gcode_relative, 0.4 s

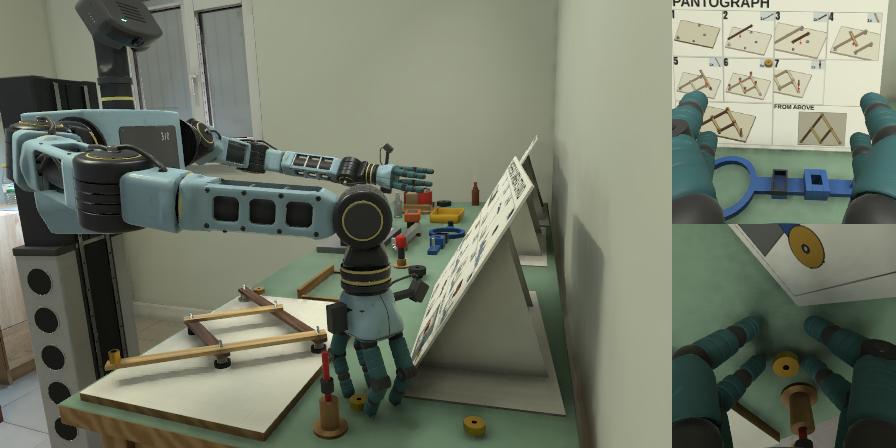R 610 -356 3, 1 0 -100, 70 -72 1, 30, tips 19 -23 131, 19 23 131, -19 23 131, -19 -24 131. L 646 464 165, 98 -14 -13, -14 -99 0, 112, tips 19 66 131, 19 -66 131, -19 -66 131, -19 66 131. Base. Camera 701 -894 326, -22 95 -20, 98 21 -5

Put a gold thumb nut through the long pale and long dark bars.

T1 G91 G1 X0.3 Y-0.5 Z-0.4 A0.0 B0.0 C0.0 S17.6
T1 M100 (thumb) 0.0 8.3 -0.1
T1 M100 (index) 0.0 -5.9 -0.1
T1 M100 (middle) 0.0 -8.6 0.0
T1 M100 (ring) 0.0 7.3 -0.2
